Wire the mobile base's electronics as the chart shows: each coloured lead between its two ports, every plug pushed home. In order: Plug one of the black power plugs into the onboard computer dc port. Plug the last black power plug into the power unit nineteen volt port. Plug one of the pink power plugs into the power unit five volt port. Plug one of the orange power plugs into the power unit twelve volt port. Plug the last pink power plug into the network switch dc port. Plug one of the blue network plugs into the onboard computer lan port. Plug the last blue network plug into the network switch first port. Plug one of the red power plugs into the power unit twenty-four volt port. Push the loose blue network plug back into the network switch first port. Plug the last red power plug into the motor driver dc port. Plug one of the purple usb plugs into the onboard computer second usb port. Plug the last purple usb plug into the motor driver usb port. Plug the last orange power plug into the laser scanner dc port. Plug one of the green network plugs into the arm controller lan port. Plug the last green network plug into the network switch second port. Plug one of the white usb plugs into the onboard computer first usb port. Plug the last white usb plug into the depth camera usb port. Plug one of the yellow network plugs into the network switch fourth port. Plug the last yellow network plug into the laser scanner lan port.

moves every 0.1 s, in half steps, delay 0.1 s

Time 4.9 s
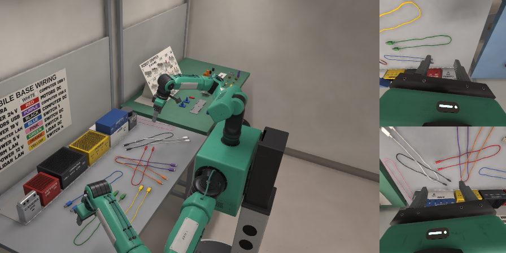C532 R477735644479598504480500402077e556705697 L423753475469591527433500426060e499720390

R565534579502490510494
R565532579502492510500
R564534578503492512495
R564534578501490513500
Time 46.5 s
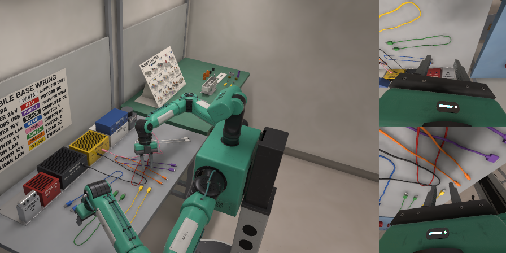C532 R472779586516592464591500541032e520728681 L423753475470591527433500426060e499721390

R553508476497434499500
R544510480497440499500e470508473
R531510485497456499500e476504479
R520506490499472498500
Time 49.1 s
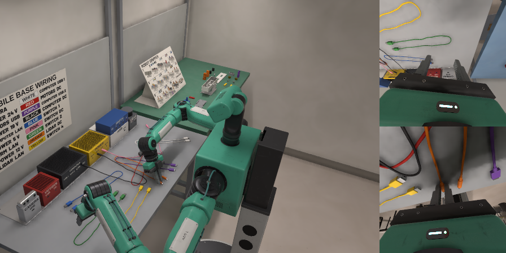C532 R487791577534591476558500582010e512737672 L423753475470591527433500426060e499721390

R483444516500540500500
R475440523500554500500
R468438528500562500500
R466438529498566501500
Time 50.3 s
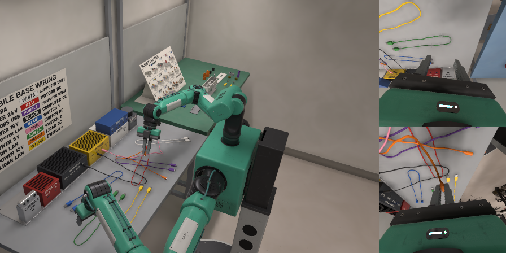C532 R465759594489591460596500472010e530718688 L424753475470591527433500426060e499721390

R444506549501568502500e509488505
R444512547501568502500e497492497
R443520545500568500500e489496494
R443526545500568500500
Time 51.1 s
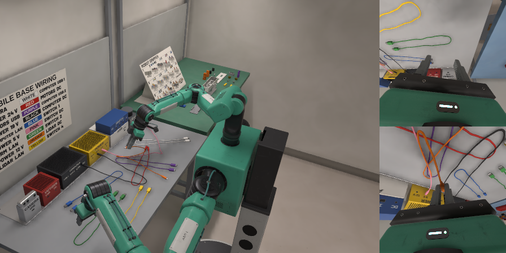C532 R440767613460591488530500405010e527716686 L423753475470591527433500426060e499721390

R449530545500566500500e462504475
R452530541501562502500
R453528539501556502500
R452530535500542500500
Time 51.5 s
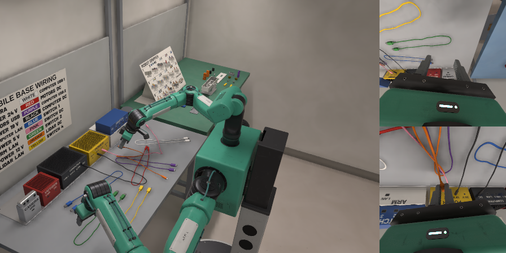C532 R429774622459591507482500402010e520718681 L423753475470591527433500426060e499721390

R452534530500526500500
R459528526501512502500
R470520517
R486508508
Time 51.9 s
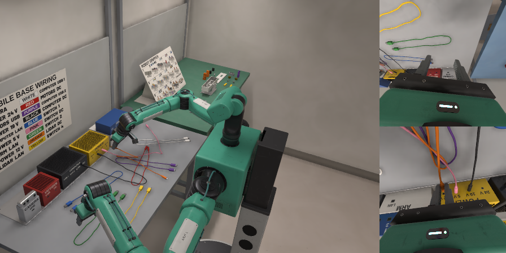C532 R418780628462591516461500408010e513722676 L423753475470591527433500426060e499721390

R497500503
hold
R503498501
R501500502
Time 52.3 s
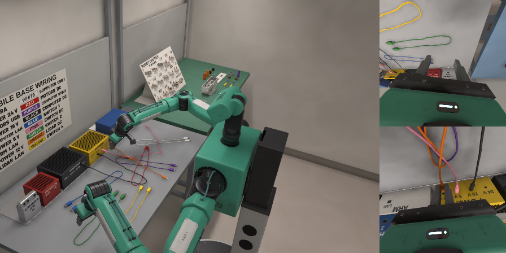C532 R416782629461591516461500408010e513723675 L424753475470591527433500426060e499721390

R494502507499500498500
R490504513e493496494
R488502513
R489498509
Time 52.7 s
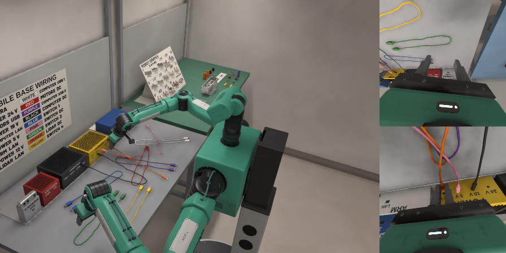C532 R414783631462591516461500408010e512722674 L423753475470591527433500426060e499721390

R486498508
R486500508501500502500
R484500509
R482500509
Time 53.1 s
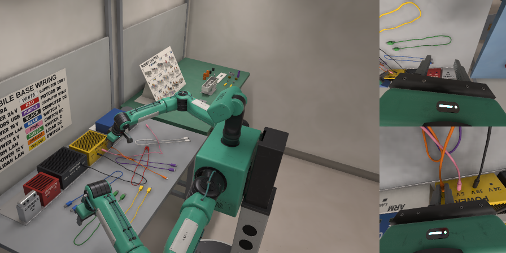C532 R412783632462591517461500408010e511722673 L424753475470591527433500426060e499721390

R484500509
hold
hold
R501498502
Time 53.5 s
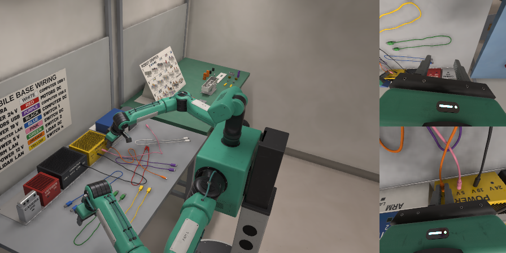C532 R411783633463591516461501408010e510723672 L424753475470591527433500426060e499721390

R506498500499500503500
R508498499
hold
hold
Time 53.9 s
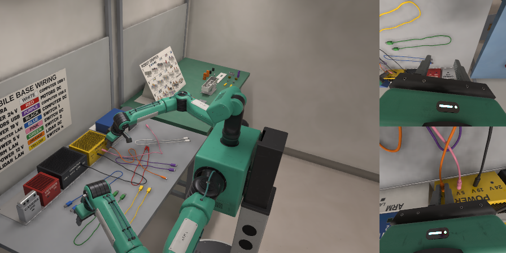C532 R411783633462591516461500408010e511723673 L423753475470591527433500426060e499721390

hold
hold
hold
hold
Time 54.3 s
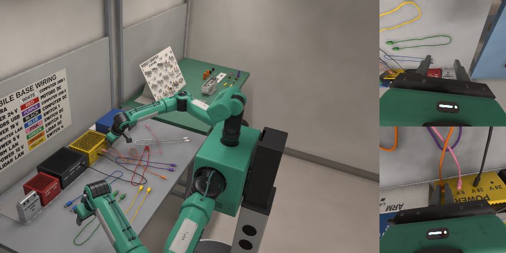C532 R411783633461591516461500408010e511723673 L423753475470591527433500426060e499721390

hold
R507496497499500498514
R507496497499500498503
R504496500500500500496
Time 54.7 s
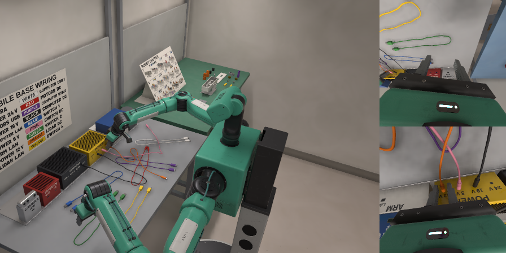C532 R411783632462591516461500408024e511723673 L424753475470591527433500426060e499721390

R503498503
R504494500
R514478497
R523462493
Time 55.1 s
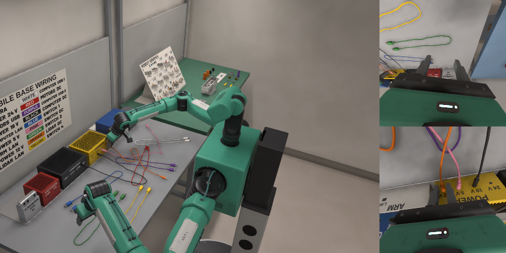C532 R412782632462591516461500408018e511723673 L423753475470591527433500426060e499721390

R537456496500502500500
R547464504499504498503
R553482539498510496500e539486532
R551496572498518496500e550490538
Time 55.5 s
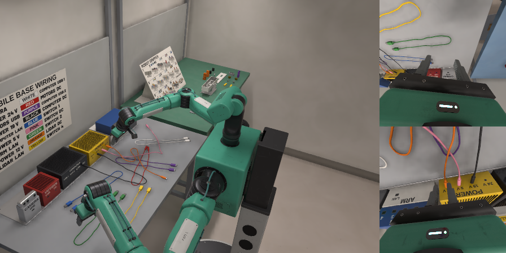C532 R420774632463591517459500409021e515719677 L424753475470591527433500426060e499721390

R554504595498522496500e558498541
R555508598498522494504e559504539
R553506599496522495500e560504536
R555506598497524497500e561502533
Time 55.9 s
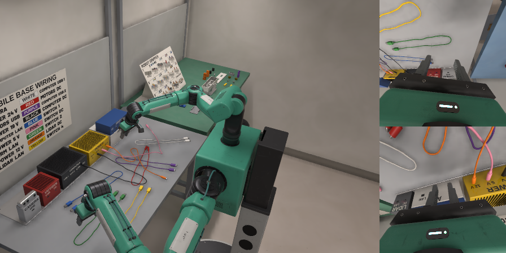C532 R430775652468593521446500416025e527718686 L424753475470591527433500426060e499721390

R558508599498524496500
R557506598498522496504
R555506598497524497500
R553504599497524497503e556500520
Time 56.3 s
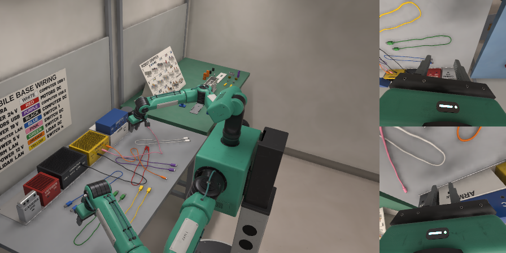C532 R442777672474594524432500426029e541719693 L424753475470591527433500426060e499721390

R555504598497524497500e552498517
R555506597497522497500e552502516
R554510595497522497500e548506513
R550510585497522497500e539504510
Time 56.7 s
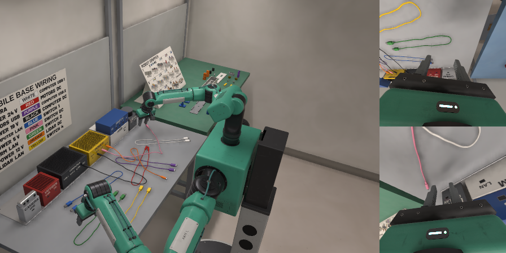C532 R452778693480595525421500439032e553719697 L424753475470591527433500426060e499720390

R538512562499518498500
R525512540499512498504
R512506519
R505500507500502500497
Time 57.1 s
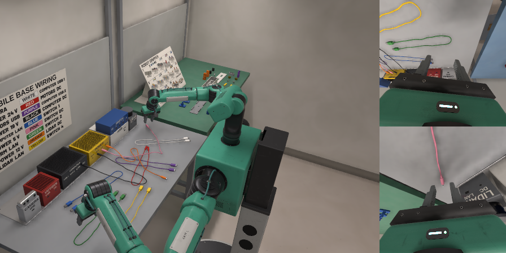C532 R459781705485596525414500448036e560720699 L424753475470591527433500426060e499720390

hold
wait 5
R501498497
hold
hold
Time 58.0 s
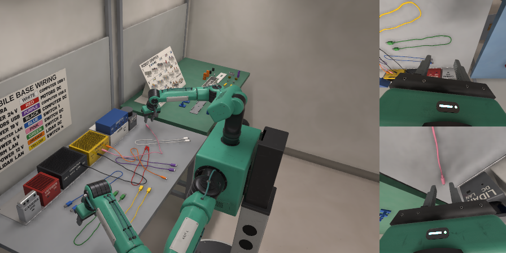C532 R459781705485595525414500449033e560720699 L424753475470591527433500426060e499720390

hold
R500514504500500500496
R495532509500500500492
R494544511
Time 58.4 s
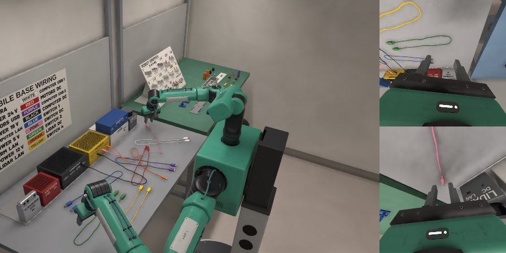C532 R459783706485596525414500449025e560721699 L424753475470591527433500426060e499720390

R494544511
R496534510
R499524507
R502512504
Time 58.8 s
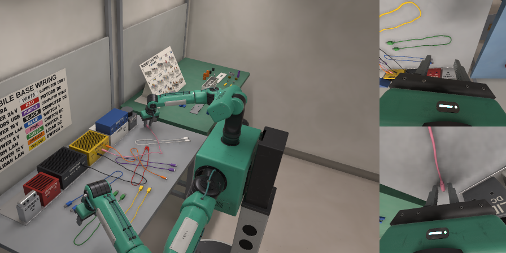C532 R457792708485596525414500449025e558724698 L424753475470591527433500426060e499720390

hold
hold
R502498499500500500475
hold
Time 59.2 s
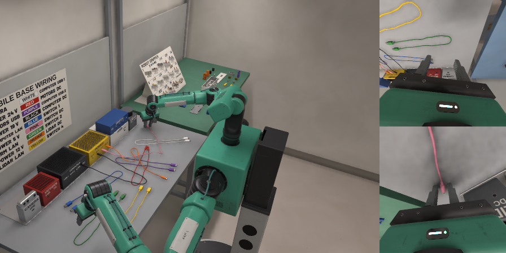C532 R457793708485595525414500449023e558725698 L424753475470591527433500426060e499720390

hold
hold
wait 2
R502474499
R505448496500498500500e505476502
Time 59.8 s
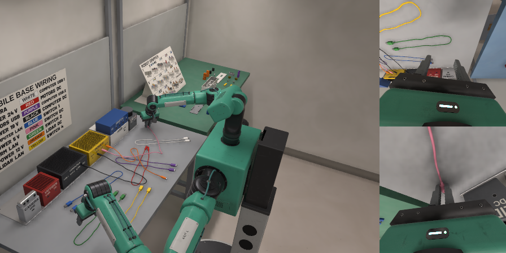C532 R457793708485596525414500449010e558725698 L424753475470591527433500426060e499720390

R516422487500492500500
R529410475500486500500
R528408458500480500500
R520418442500476500500
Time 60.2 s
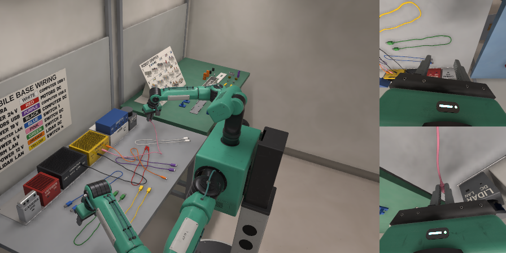C532 R461776705483595524418500443010e562720699 L424753475470591527433500426060e499721390

R495444420499476498500
R471468404499478498500e463482494
R459482394500478500500
R457486394500478500500
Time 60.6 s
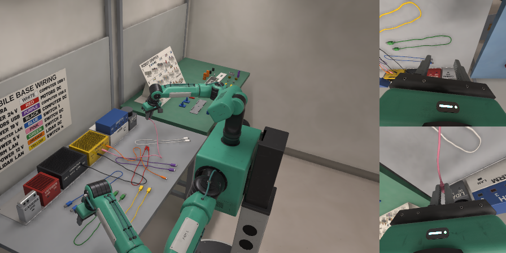C532 R458766688479595521429500430010e562716699 L424753475470591527433500426060e499721390

R458488392498480501500
R458488392498480501500e429492479
R456488393500478500500e425488475
R454488393500478500500e423490471
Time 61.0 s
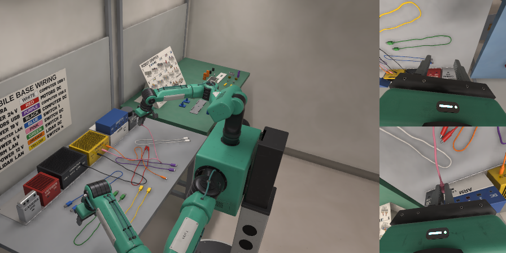C532 R449763665476595518441500420010e549714695 L424753475470591527433500426060e499720390

R452492394498480501500e421492465
R450490399498480501500
R446494427500480500500
R440498460501482502500
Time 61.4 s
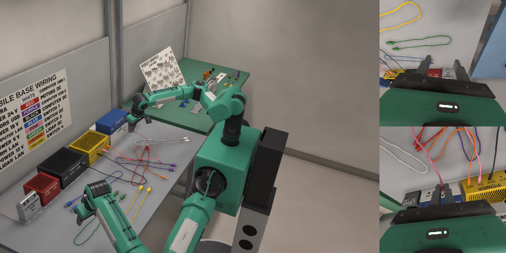C532 R439762643474596514453500412010e532712688 L423753475470591527433500426060e499721390

R436510492499488503500
R436520513498492501500
R449524519
R466520516501498502500
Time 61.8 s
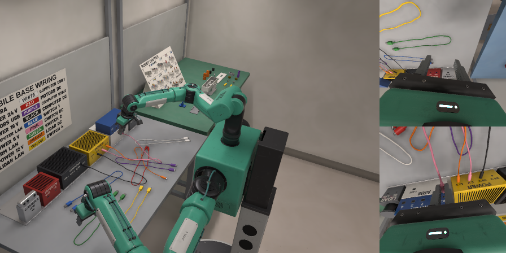C532 R425765642473596511461500408010e522714682 L423753475470591527433500426060e499721390

R485510511
R497502503
hold
R503498501
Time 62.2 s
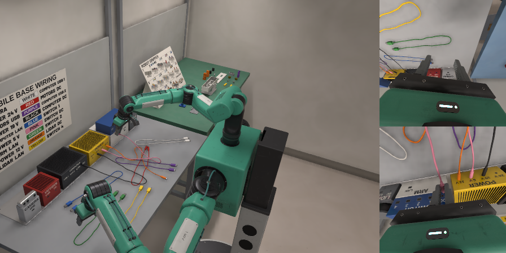C532 R422767643473595511461500408010e519716680 L424753475470591527433500426060e499721390

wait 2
R503498503
hold
R503498503
hold
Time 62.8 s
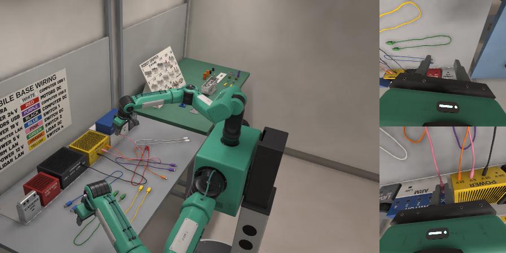C532 R422767644473595511461500408010e520716681 L423753475470591527433500426060e499721390

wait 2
R497500510
R493500516499500498500e494498496
R491500515e491494493
R489498509
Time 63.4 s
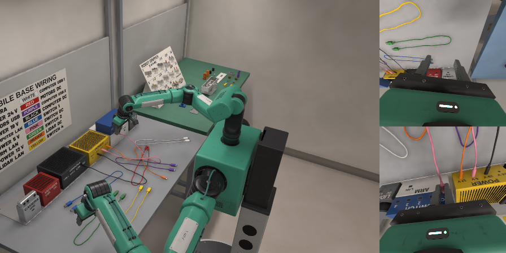C532 R420767645473596511461500408010e519716680 L423753475470591527433500426060e499720390

R488500507
R486496508501500502500
R484498509
R482498509502500504500
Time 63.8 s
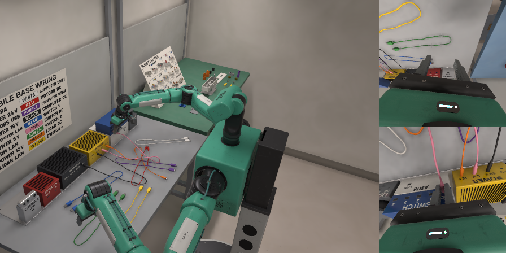C532 R418767647474596511461500408010e518715679 L424753475470591527433500426060e499721390

R484498509
hold
hold
R500498504
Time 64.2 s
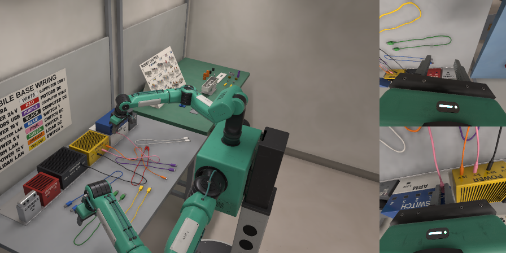C532 R417767647474596511461500408010e516715678 L424753475470591527433500426060e499720390

R507498501499500503500
R509496501
hold
hold
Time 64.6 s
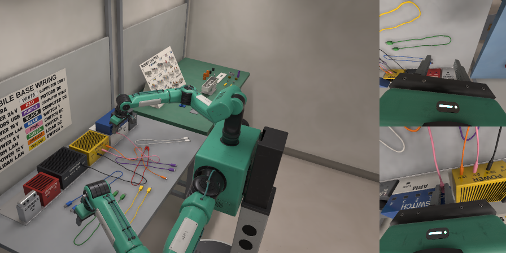C532 R417767647473596511461500408010e517715679 L423753475470591527433500426060e499720390

R506496500500500500514 L497500497500492500500
R506496500500500500508 L490504496500484500497
R504494500 L480508493499474498507
R504492500 L474510489497468499500
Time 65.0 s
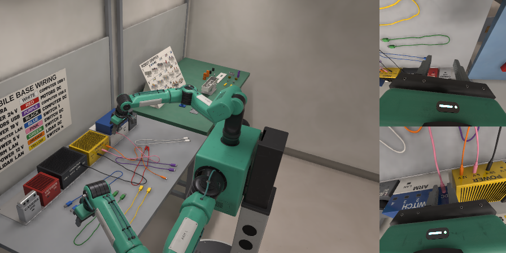C532 R418767647473596511461500408018e518715679 L422754474468591525439500421057e498720390

R510478498 L471510488497464499500
R520462496 L471510488499464498497
R543452495 L471508488499464498507
R565458500500498500507 L473510487499464498500
